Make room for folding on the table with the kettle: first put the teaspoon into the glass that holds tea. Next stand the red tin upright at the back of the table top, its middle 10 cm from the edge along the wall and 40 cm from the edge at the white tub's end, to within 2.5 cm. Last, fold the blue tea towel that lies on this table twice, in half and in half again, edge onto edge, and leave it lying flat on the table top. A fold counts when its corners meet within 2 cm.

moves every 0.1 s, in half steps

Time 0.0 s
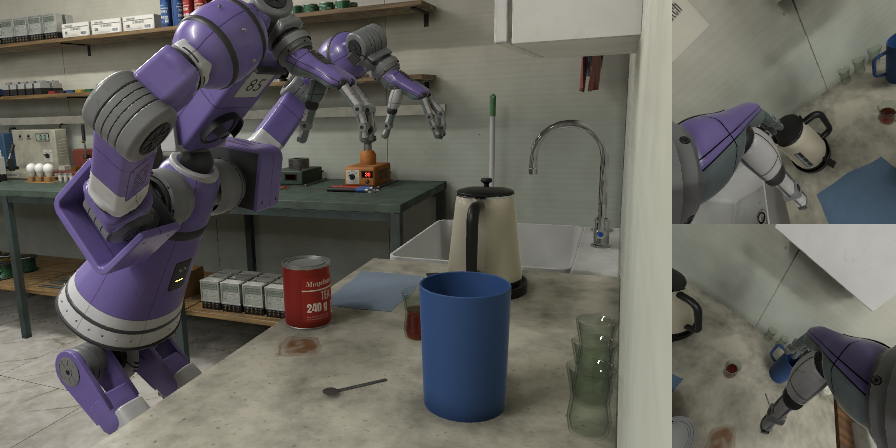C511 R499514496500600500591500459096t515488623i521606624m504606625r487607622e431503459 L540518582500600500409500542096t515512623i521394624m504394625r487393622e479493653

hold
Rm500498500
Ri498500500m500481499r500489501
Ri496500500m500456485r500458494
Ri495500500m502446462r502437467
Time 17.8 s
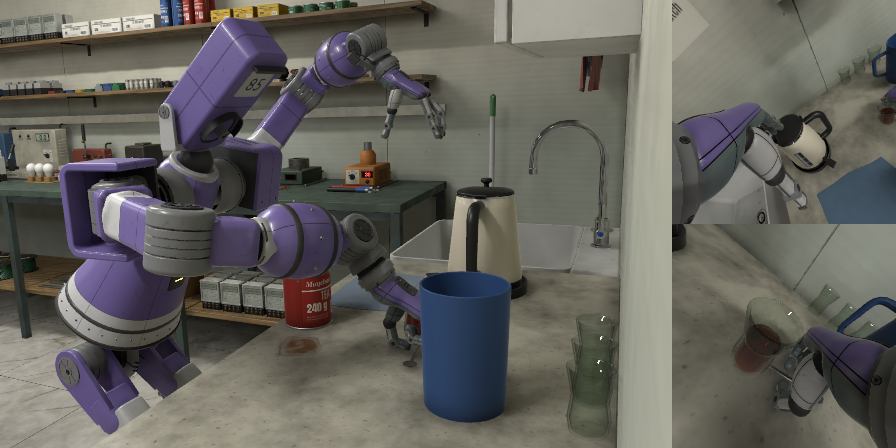C511 R530605491500600500595500470009t518530606i518564608m506543574r490540566e445544454 L540518582500600500409500542096t515512623i521394624m504394625r487393622e479493653

R500502500
hold
hold
R500504500
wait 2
Rt500503500i500498500
Rt500505500i501496500
hold
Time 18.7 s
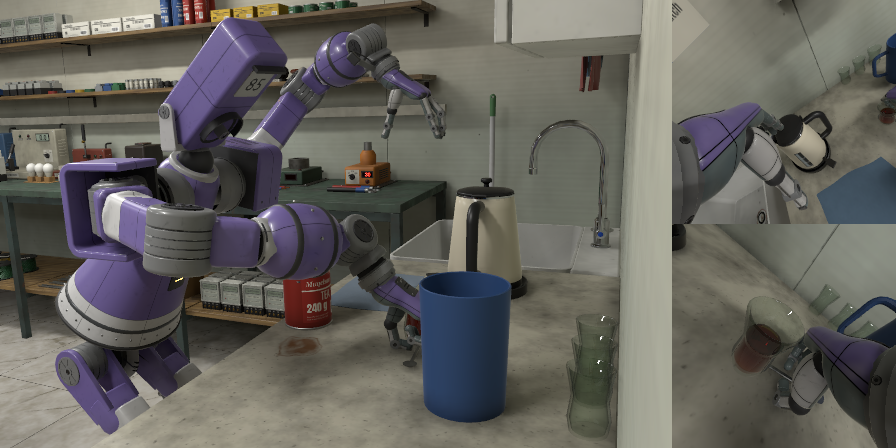C511 R530605491501600500595500470004t518533606i518562607m506543574r490540566e445545454 L540518582500600500409500542096t515512623i521394624m504394625r487393622e479493653

Ri500496500
Ri500496501
Rt500501500i500496501
Rt500502500i501496500
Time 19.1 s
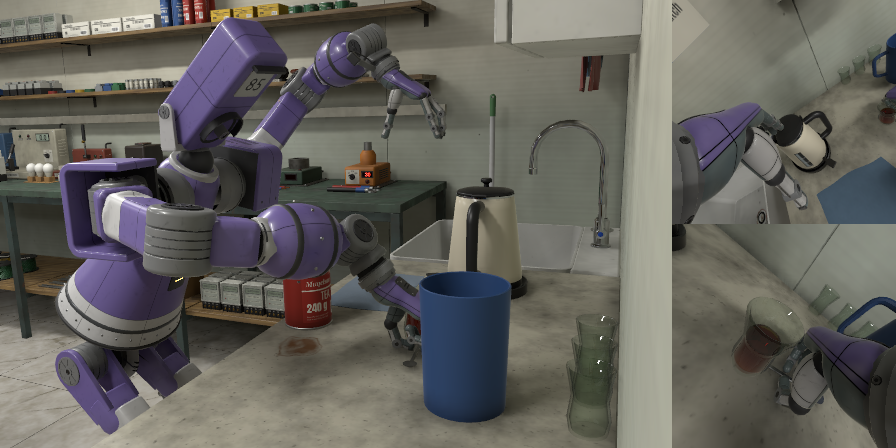C511 R530605491501600500595499470000t518535606i518557608m506543574r490540566e445544454 L540518582500600500409500542096t515512623i521394624m504394625r487393622e479493653

Rt500503500i501495500
Rt500503500i500496500
Rt500503500i500496500
Rt500499499i500499499
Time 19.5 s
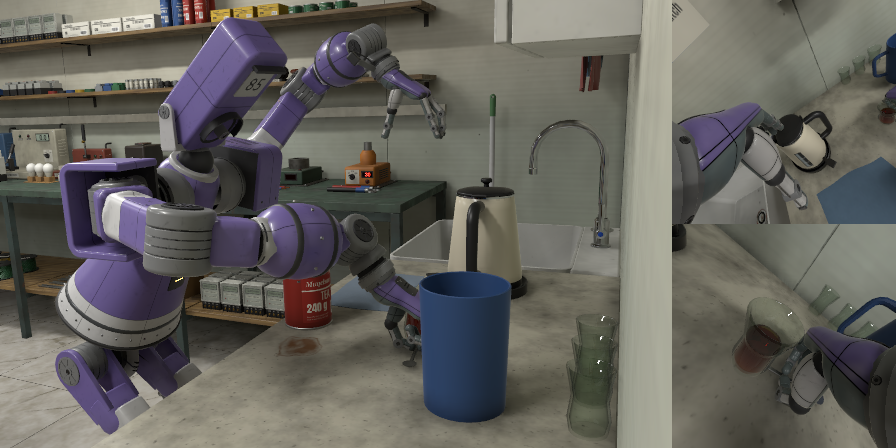C511 R530605491501600500595499470000t517537607i519554608m506543574r490540566e445544454 L540518582500600500409500542096t515512623i521394624m504394625r487393622e479493653

R500502500t501502498i501497498m500500498r500500498
Rm500500497r500500497
Rt500503498m500500497r500500497
Ri500497499m500500497r500500497
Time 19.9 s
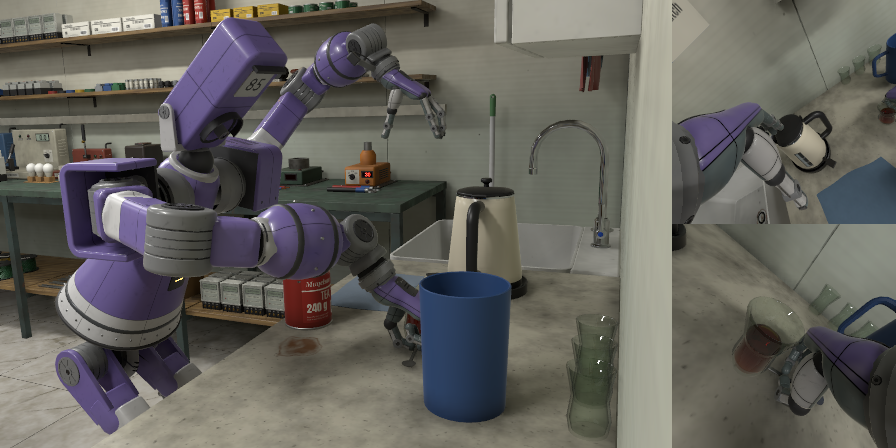C511 R530605491500600500595500470000t518537606i519554607m506544571r490541563e445544454 L540518582500600500409500542096t515512623i521394624m504394625r487393622e479493653

Rm500500497r500500497
Rm500500497r500500497
R500500500502500499500
R499494498508500498500m500500497r500501498
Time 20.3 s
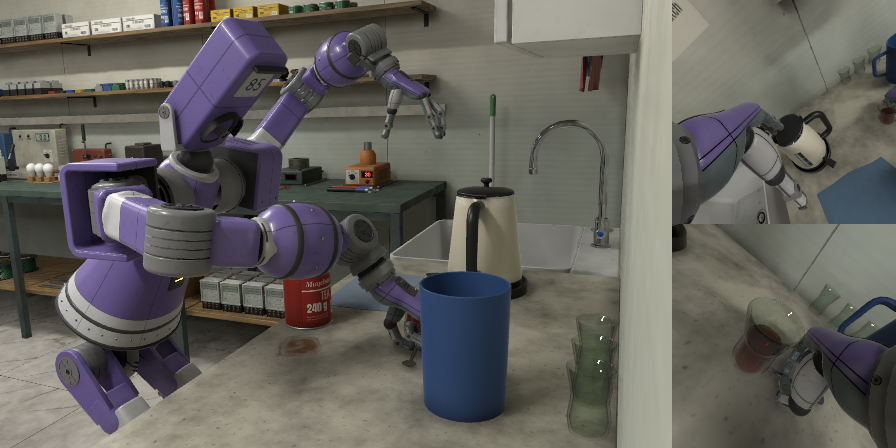C511 R530605491501600501595500470000t517536606i519554607m506544568r490541559e445545454 L540518582500600500409500542096t515512623i521394624m504394625r487393622e479493653

R497486495515500495500
R496480491523500494500
R496476491531500490500t501504499m500501498r500501499
R496476491536500488500
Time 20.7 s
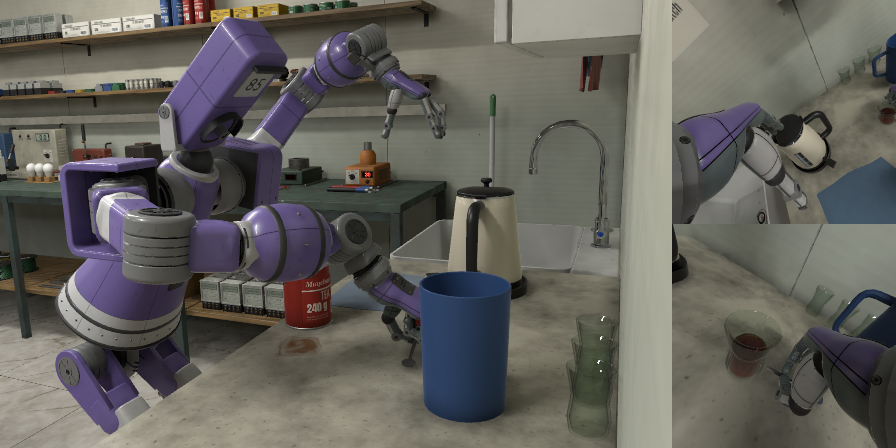C511 R530600490506598519595500470000t518537606i519554607m506544565r490542558e439545450 L540518582500600500409500542096t515512623i521394624m504394625r487393622e479493653

R493476490536500488500
R492478488537500489500
R490478489537500489500
R491480486537500489500
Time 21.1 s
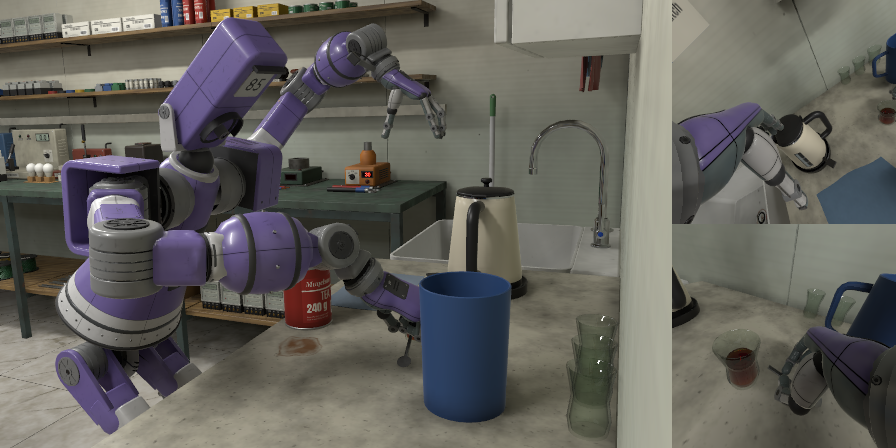C511 R528595489514589544595500470000t518537606i519554608m506545564r490542558e430548446 L540518582500600500409500542096t515512623i521394624m504394625r487393622e479493653

R490482487536500488500
R489482485538500487500
R487482486539500489500
R486484484537500489500
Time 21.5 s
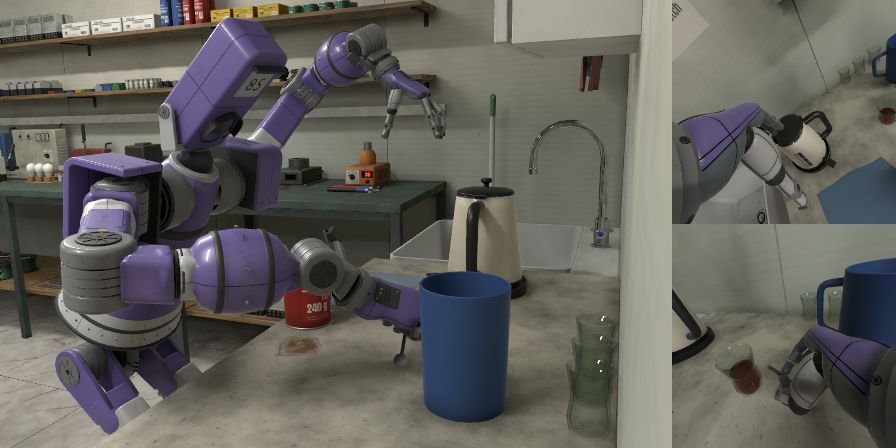C511 R526591487521572566595500470000t518537606i519554607m506545564r490542558e421552444 L540518582500600500409500542096t515512623i521394624m504394625r487393622e479493653

R486484484537500489500
R489484485534500489500
R490482493533500489500
R499472507527500492500
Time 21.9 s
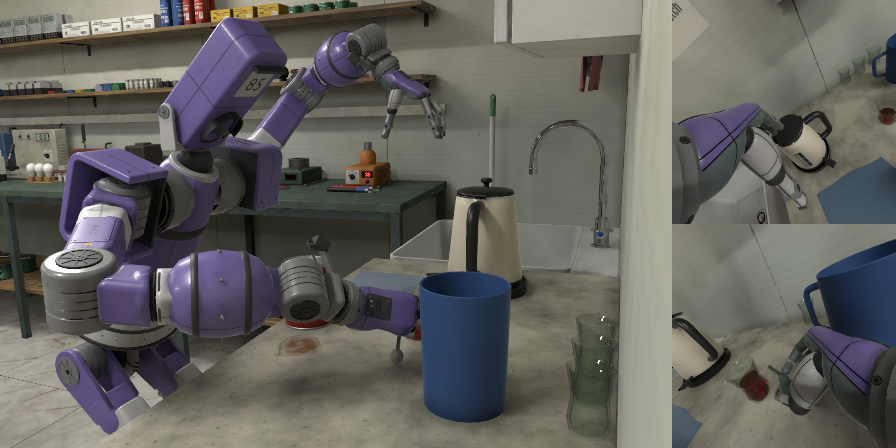C511 R524586485526553581595500470000t518537606i519554607m506545564r490542558e415558443 L540518582500600500409500542096t515512623i521394624m504394625r487393622e479493653

R508462523523500494500e503504501
R512454532519500493500
R511452534517500494500
R511448533515500495500
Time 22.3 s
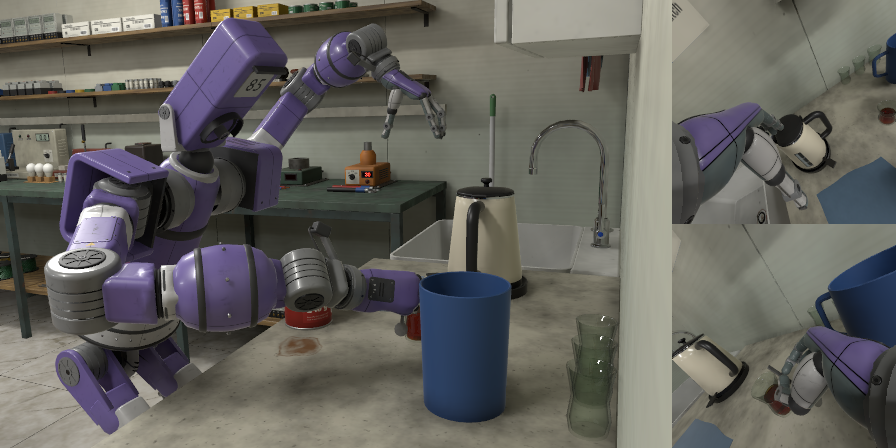C511 R527576492528540587595500469000t518537606i519554607m506545564r490542558e416558443 L540518582500600500409500542096t515512623i521394624m504394625r487393622e479493653

R510444531514500496500
R511440528512500497500
R511442528510500498500t500504498i501496498
R512452536507500497500
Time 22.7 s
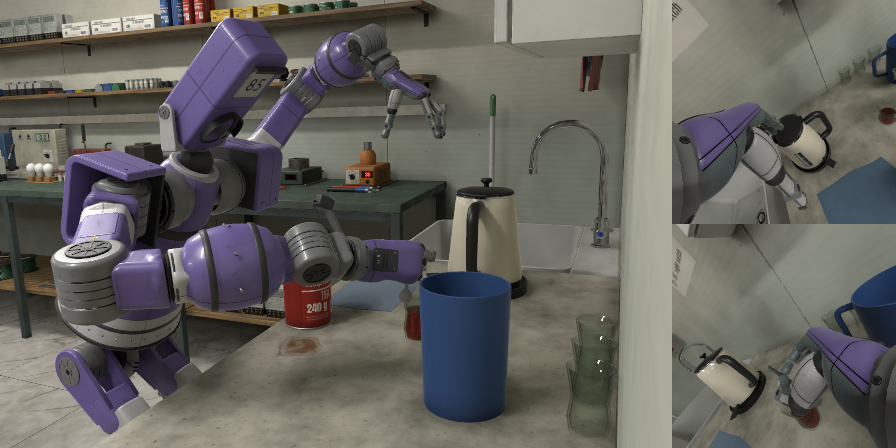C511 R529564498529533590595500469000t518537606i519553607m506545564r490542558e419555443 L540518582500600500409500542096t515512623i521394624m504394625r487393622e479493653

R516464543505500497500
R518484549e531474505
R518498549e532476507
R518504544e530478508
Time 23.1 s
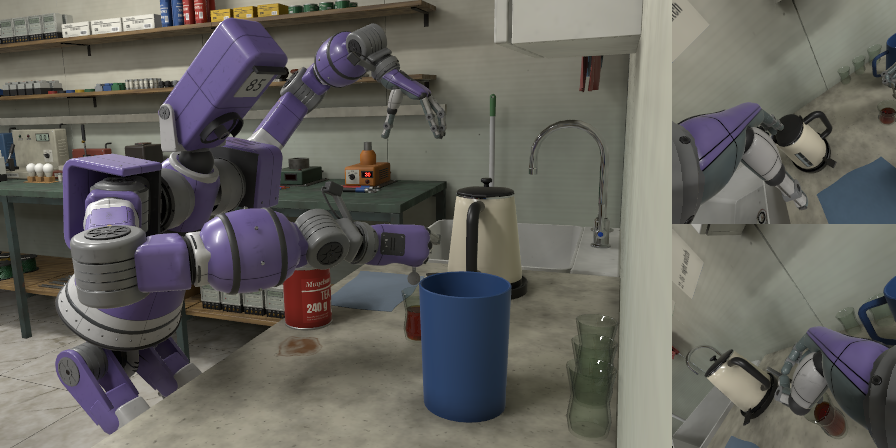C511 R533561508529531591595500470000t518537606i519553608m506545564r490542558e425550444 L540518582500600500409500542096t515512623i521394624m504394625r487393622e479493653

R516504539e531480510
R508504523e515486504
Re505496502
hold
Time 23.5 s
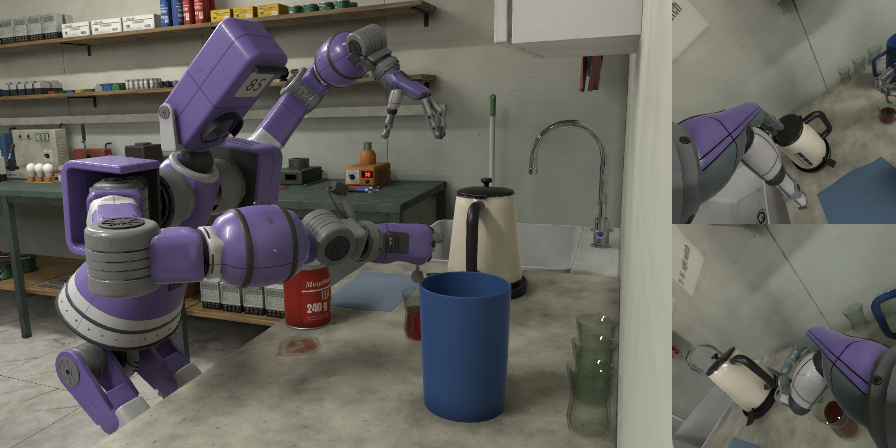C511 R534561512529531591595500469000t518537606i519553608m506545564r490542558e429548446 L540518582500600500409500542096t515512623i521394624m504394625r487393622e479493653

hold
R504516498
R505528496
R505534496
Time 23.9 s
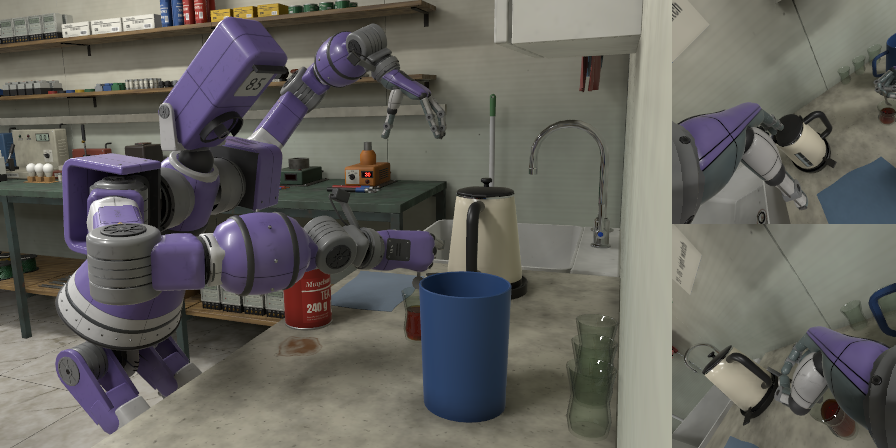C511 R535565511529531590595500469000t518537606i519553608m506545564r490542558e429550446 L540519582500600500409500542096t515512623i521394624m504394625r487393622e479493653

R503534497
R500536500
R500534500e499522503
R500530500e499520503
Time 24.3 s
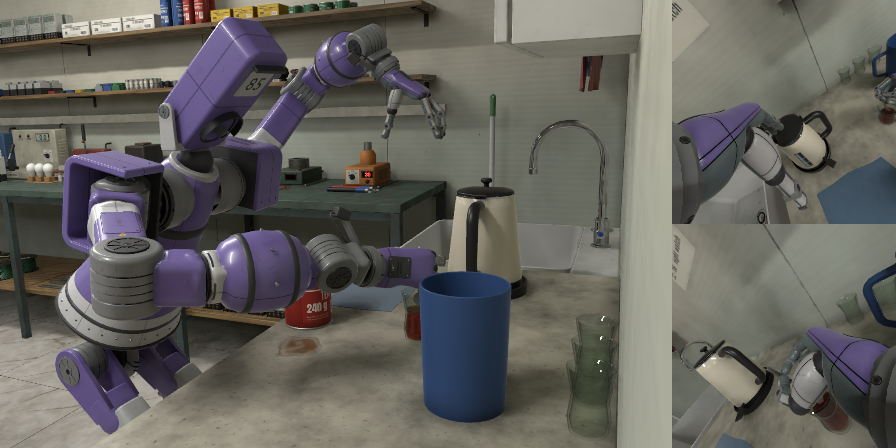C511 R535572511529531591595500469000t518537606i519553608m506545564r490542558e429555446 L540519582500600500409500542096t515512623i521394624m504394625r487393622e479493653

R499528498e499518503
R499518498e498510501
Re500504500
hold
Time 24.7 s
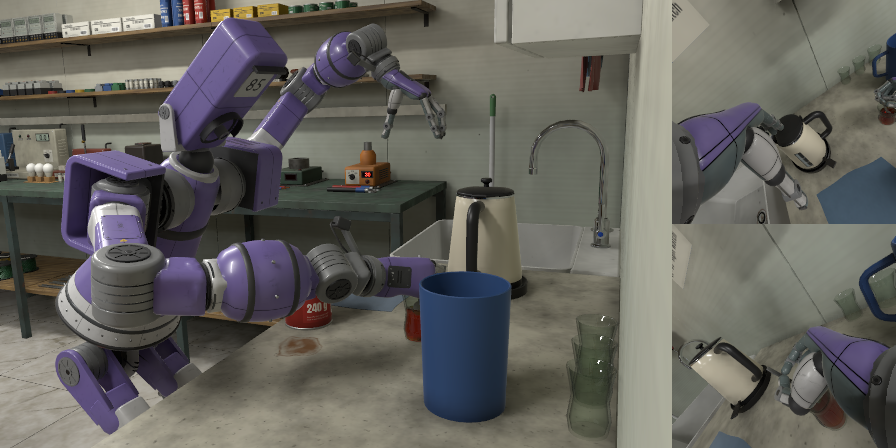C511 R535575511529531591595500469000t518537606i519553608m506545564r490542558e429558447 L540519582500600500409500542096t515512623i521394624m504394625r487393622e479493653

hold
R500500500t500503499i500497499
Rt500501500i500499500
Rt500499500i500501500
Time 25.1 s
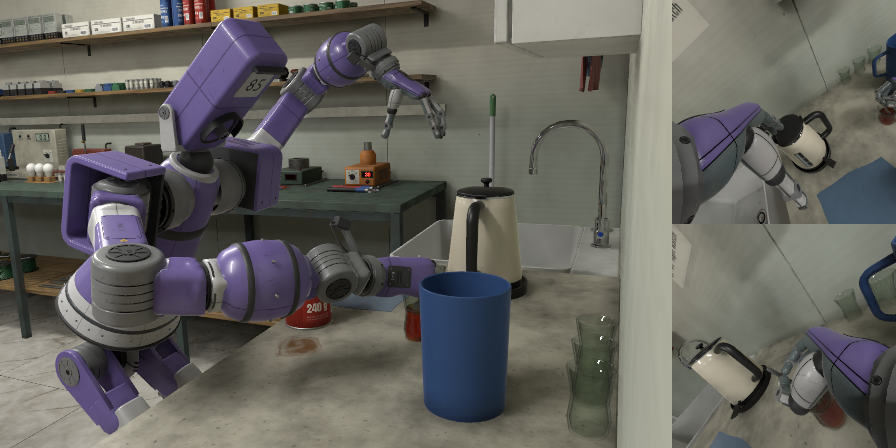C511 R535575511529531590595500469000t518537607i519553608m506545564r490542558e429558447 L540518582500600500409500542096t515512623i521394624m504394625r487393622e479493653

Rt500498500i500502500
Rt500497500i500503500
Rt500494500i499508500m500499504r500499503
Rt500492501i499511500m500499507r500499505
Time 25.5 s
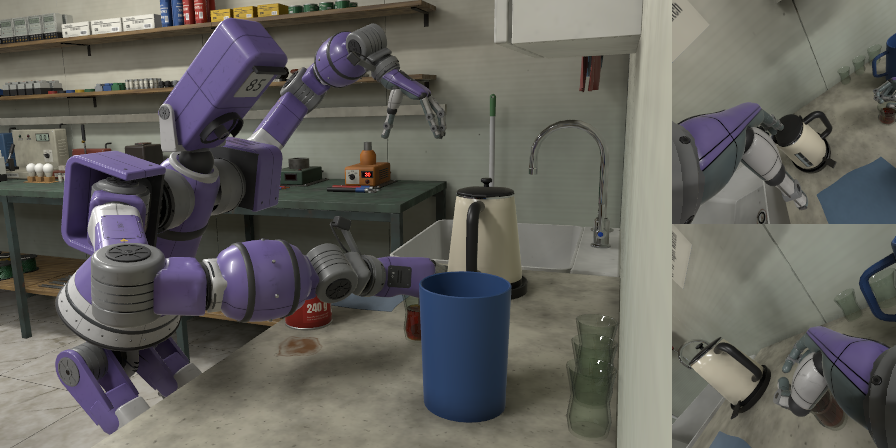C511 R535575511529531590595500469002t517533607i519557608m506544565r490542558e429558447 L540518582500600500409500542096t515512623i521394624m504394625r487393622e479493653

Rt500494501m500499507r500499505
Rt500498500i499504500m500500505r500499505
Rt500500499m500500503
Rm500500502
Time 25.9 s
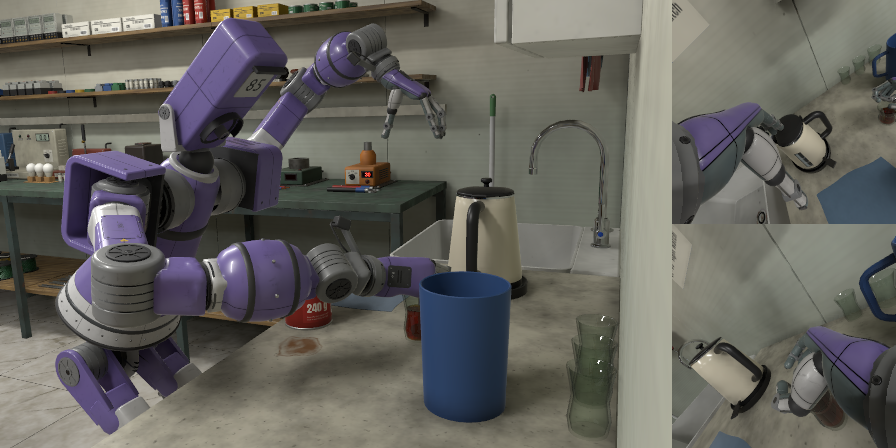C511 R535575511529531590595500469011t517528607i518566608m506543573r490540565e429558447 L540518582500600500409500542096t515512623i521394624m504394625r487393622e479493653

Rr500500501
hold
hold
R500496500
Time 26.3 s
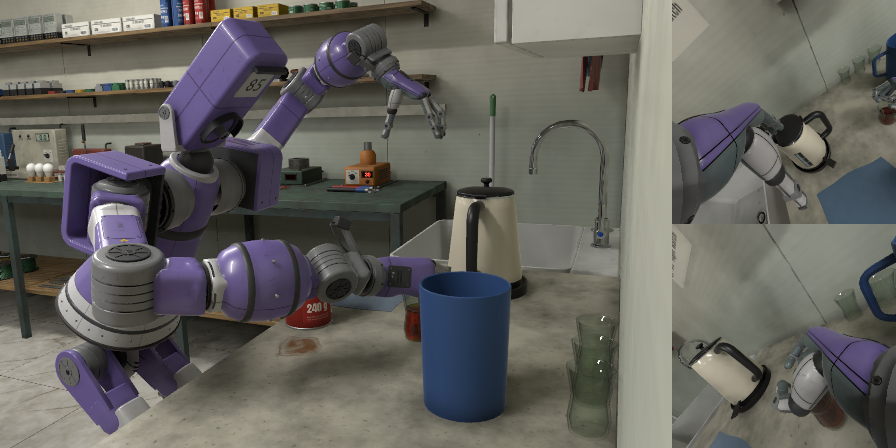C511 R535575511529531591595500469011t518528606i517566608m506543574r490540566e429558447 L540518582500600500409500542096t515512623i521394624m504394625r487393622e479493653

R500478500
R497456497
R484438490492498502500e486444489
R468432479482498504500
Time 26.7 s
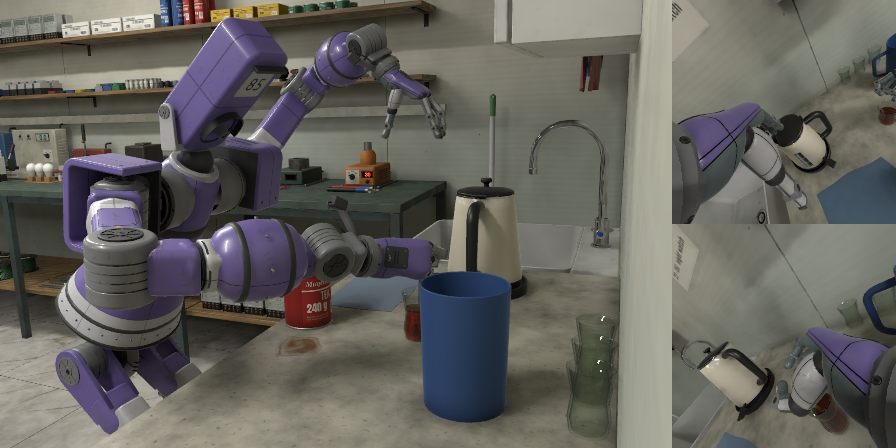C511 R534568510529533590595500470011t517528606i517566608m506543574r490540566e428551446 L540518582500600500409500542096t515512623i521394624m504394625r487393622e479493653

R451438465472496506500
R439454458467496509500
R432458454462496509500
R432460454460496510500
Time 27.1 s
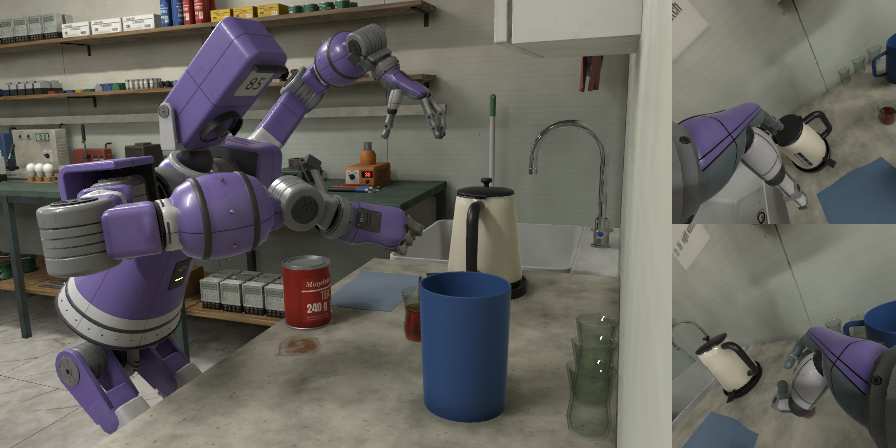C511 R520557500524556579596498472011t517528606i517566608m506543574r490540566e417540442 L540519582500600500409500542096t515512623i521394624m504394625r487393622e479493654

R432460454460494510500
R433462456461494511500 L497500499
R433464456461494511500 L489500496499506498500
R432462454460494510500 L478498490498512496500
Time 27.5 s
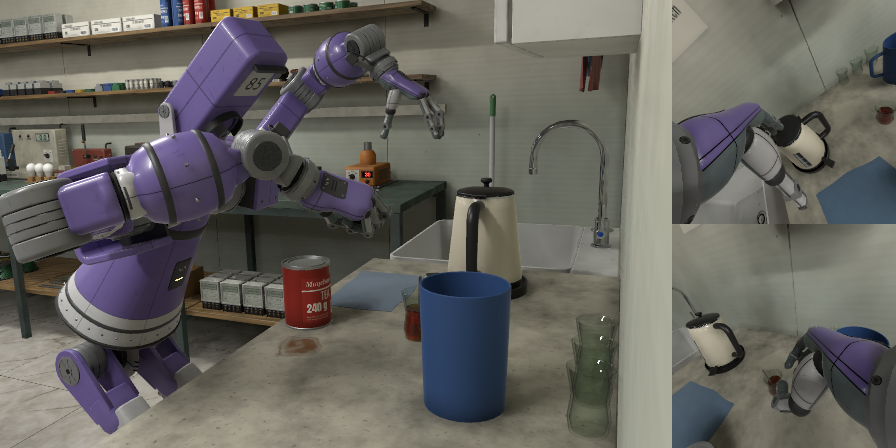C511 R506550490517578561597497476011t517528606i517566608m506543574r490540566e406534441 L538519582501600500410501544096t515512623i521394624m504394625r487393622e479493654

R431462455460494510500 L463498486495520494500
R434462458463496511500e469478504 L454498482495524494500
R434464458463496511500e469476505 L449498480495526494500
R434464458461494511500 L448496478494526492500
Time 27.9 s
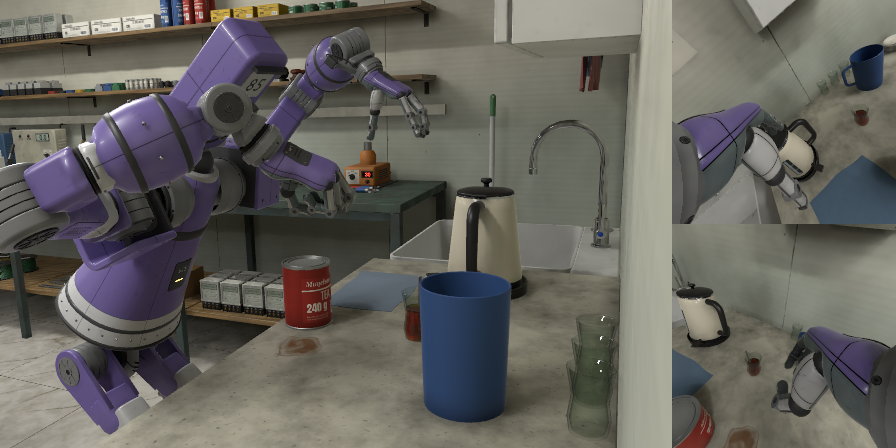C511 R491543480511592538598498478011t517528606i517566608m506543574r490540566e398530442 L529518578506600496419507559096t515512623i521394624m504394625r487393622e477497658

R432464457461494511500 L449496480494526492500
R434464458463494511500 L454498482495524494500
R437466459462496509500e487498501 L462500485496520495500
R443470462465496510500e496502500 L473500488497514497500
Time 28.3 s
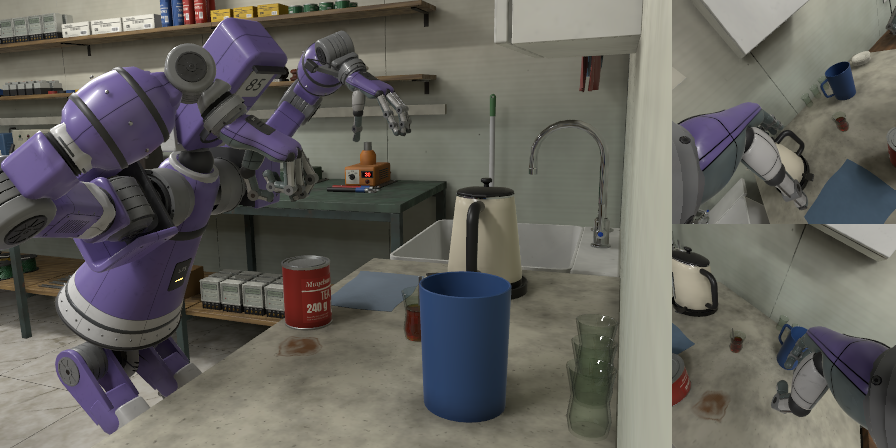C511 R478536470504599512598498482011t517528606i517566608m506543574r490540566e394528443 L520517574510599491430513570096t515512623i521394624m504394625r487393622e476500662

R455478470473496508500 L487500495497508499500
R468482478481496507500
R482490489488498503500
R494498496
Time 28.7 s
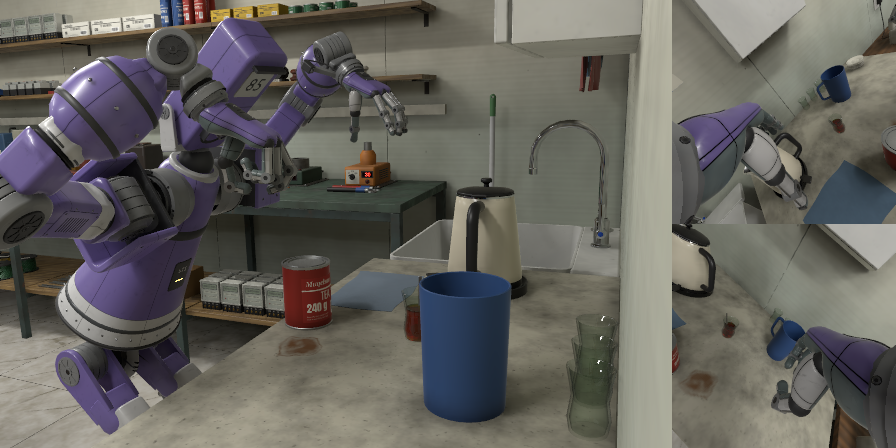C511 R471533466501600501599500483011t517528606i517566608m506543574r490540566e392528443 L519517574510599490432514572096t515512623i521394624m504394625r487393622e476501663

hold
hold
hold
R500500500 L501500502
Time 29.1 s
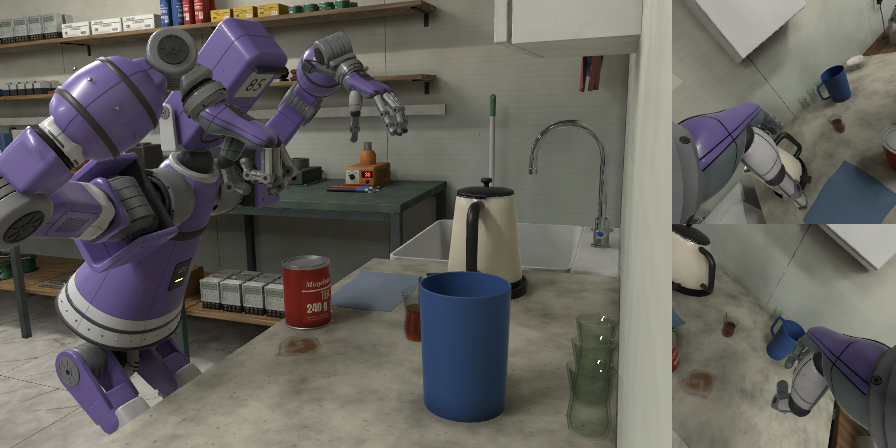C511 R471533466500600500599500483011t517528606i517566608m506543574r490540566e392528443 L519518574510599490432514572096t515512623i521394624m504394625r487393622e476501663

L503500507498500501500
L507502515496498502500e494510511
L511504524494498501500e491516518
L512508530494496501500e489524523
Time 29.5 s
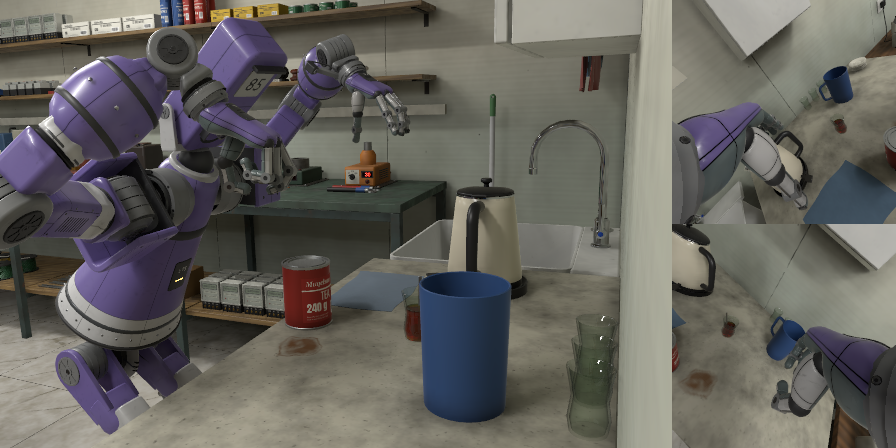C511 R471533466500600501599500483011t517528606i517566608m506543574r490540566e392528443 L521518577509599487431516570096t515512623i521394624m504394625r487393622e475503665

L514512535492496502500e488532527
L516516539490498502500e487538530
L516518539487500501500e488546532
L515524537486500502500e492556530
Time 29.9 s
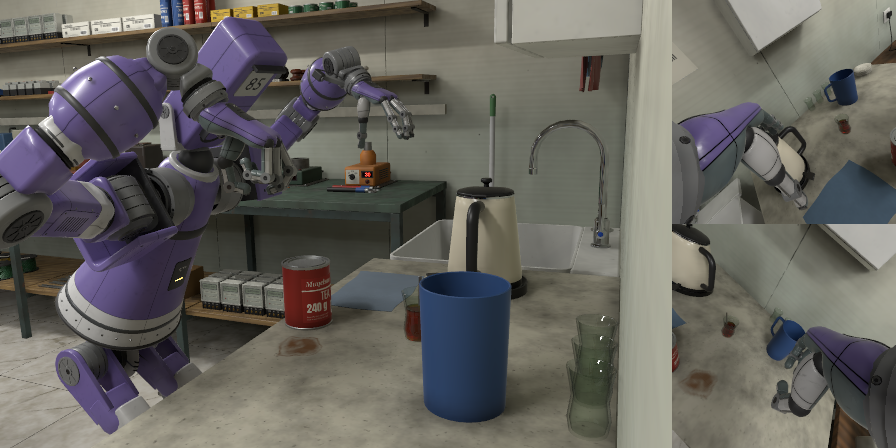C511 R471533466500600501599500483011t517528606i517566608m506543574r490540566e392528443 L524521585508597479430521568096t515512623i521394624m504394625r487393622e473512671

L514530531485502505500e496562528
L513534523483506506500e502566523
L511538510482510504500e508570518
L507542497482516504500e517576512
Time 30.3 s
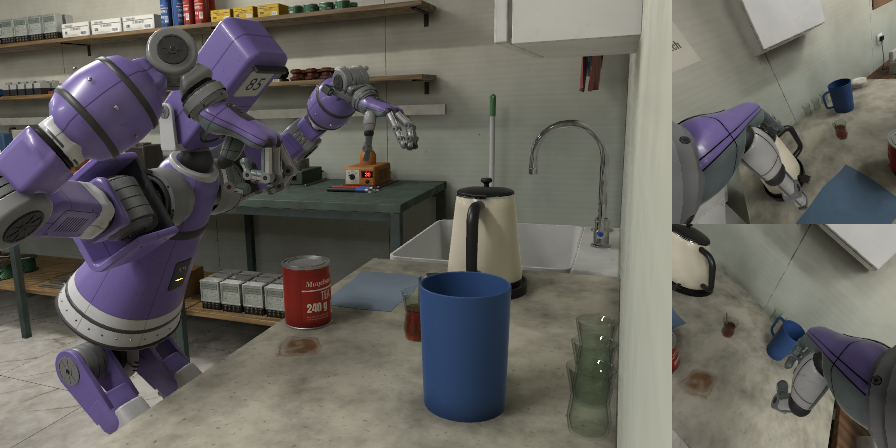C511 R471533466500600501599500483011t517528606i517566608m506543574r490540566e392528443 L526529588503594466432527568096t515512623i521394624m504394625r487393622e473526676

L502544481482520504500e525572502
L497542464482524504500
Re501500502 L490540445483528501500e544570482
L482536431485532500500e554562473
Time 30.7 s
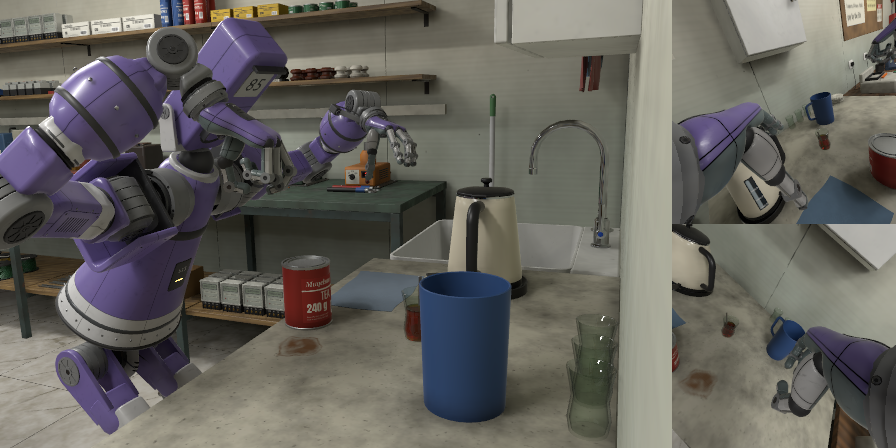C511 R471533466500600500599500483011t517528606i517566608m506543574r490540566e392528443 L524537579494589454445536576096t515512623i521394624m504394625r487393622e480541675

L472530416488538497500e563552460
L464528409491540495500e564538453
L453520403491540491500e566526443
L441518402495542489500e564514442
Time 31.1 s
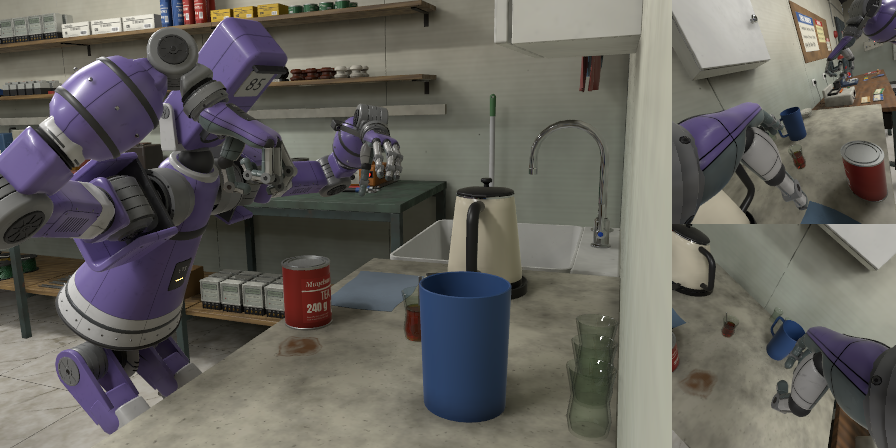C511 R471533466500600500599500483011t517528606i517566608m506543574r490540566e392528443 L515542560484586452471543586096t515512623i521394624m504394625r487393622e494550665

L435518407499542487500e561500437
L431516413502542486500e557484434
L430518420504540485500e552480436
L431520433506536484500e544472438
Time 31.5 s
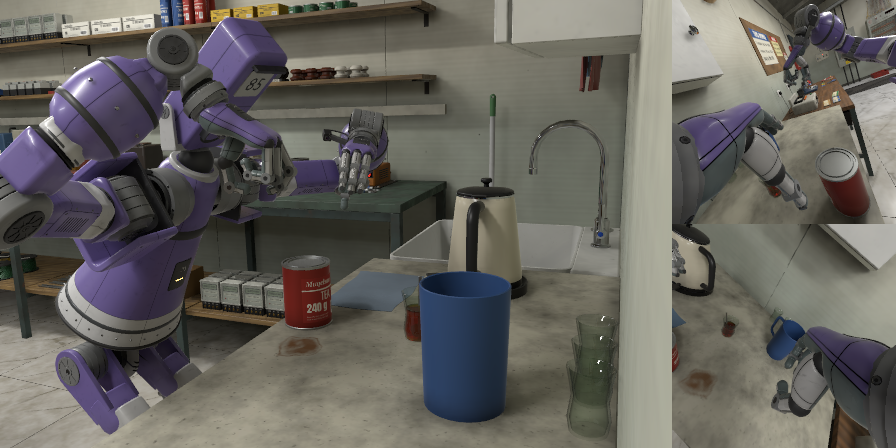C511 R471533466500600500599500483011t517528606i517566608m506543574r490540566e392528443 L503545544480589458498542591096t515512623i521394624m504394625r487393622e506548651

L431524442509534482500e539466440
L439524453509530482500e529462449
L445526462509528482500e524460452
L454524473509522485500e515460462
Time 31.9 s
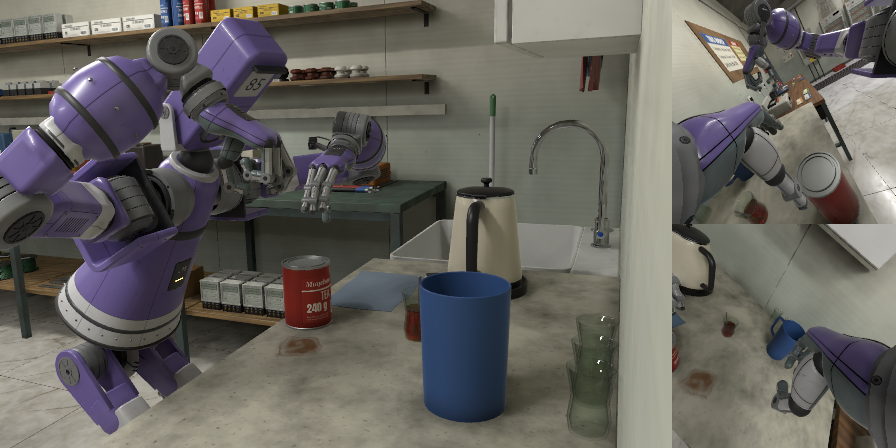C511 R471533466500600500599500483011t517528606i517566608m506543574r490540566e392528443 L488552533484594470527533590096t515512623i521394624m504394625r487393622e513540639

L461524478509520487500e513462465
Re498496501 L470520483508516488500e508468470
L477518489507512490500e505474478
L484514494506508493500e503482483
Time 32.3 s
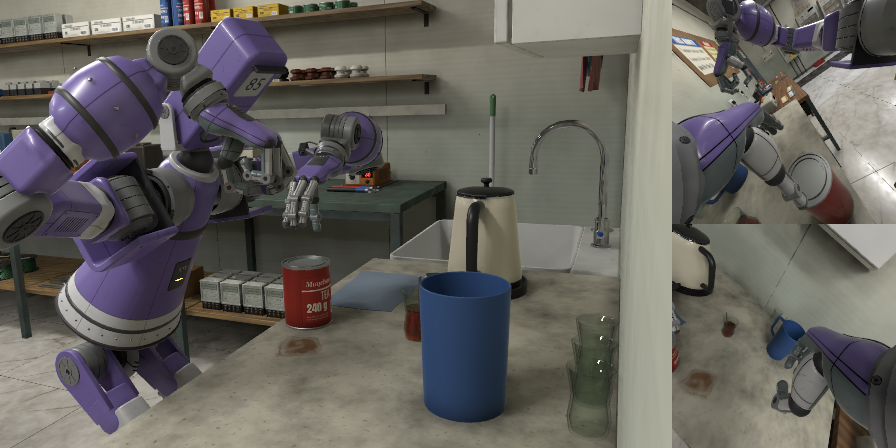C511 R471533466500600501599500483011t517528606i517566608m506543574r490540566e392528443 L483556530489597477539525589096t515512623i521394624m504394625r487393622e515533633

Le501490493
L497502499
L500500500500500500500
hold
